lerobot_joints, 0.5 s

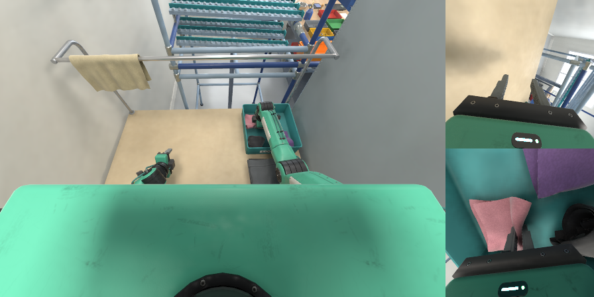R joints 32 2 -10 55 6 -74 95, 706 -221 38, 20 1 -98, -98 -2 -20, 11. L joints -16 42 -31 122 -20 -51 -27, 444 270 137, 79 1 -62, 62 1 79, 50. Torso joints 860. Base. Head 0 62. Camera 119 1 832, 47 0 -88, 0 -100 0
{"right_j1.pos": 31.7, "right_j2.pos": 2.2, "right_j3.pos": -9.5, "right_j4.pos": 54.8, "right_j5.pos": 6.0, "right_j6.pos": -74.4, "right_j7.pos": 95.5, "right_grip.pos": 10, "left_j1.pos": -15.6, "left_j2.pos": 42.3, "left_j3.pos": -31.2, "left_j4.pos": 121.8, "left_j5.pos": -20.1, "left_j6.pos": -51.1, "left_j7.pos": -27.4, "left_grip.pos": 45, "t1.pos": 860.1, "forward.pos": 0.0, "left.pos": 0.0, "turn_left.pos": 0.0, "pan.pos": 0.0, "tilt.pos": 62.0}

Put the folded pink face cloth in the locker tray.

{"right_j1.pos": 31.7, "right_j2.pos": 2.2, "right_j3.pos": -9.5, "right_j4.pos": 55.0, "right_j5.pos": 6.0, "right_j6.pos": -76.1, "right_j7.pos": 95.5, "right_grip.pos": 7, "left_j1.pos": -15.6, "left_j2.pos": 42.3, "left_j3.pos": -31.2, "left_j4.pos": 121.8, "left_j5.pos": -20.1, "left_j6.pos": -51.1, "left_j7.pos": -27.4, "left_grip.pos": 45, "t1.pos": 860.1, "forward.pos": 0.0, "left.pos": 0.0, "turn_left.pos": 0.0, "pan.pos": -0.1, "tilt.pos": 62.0}
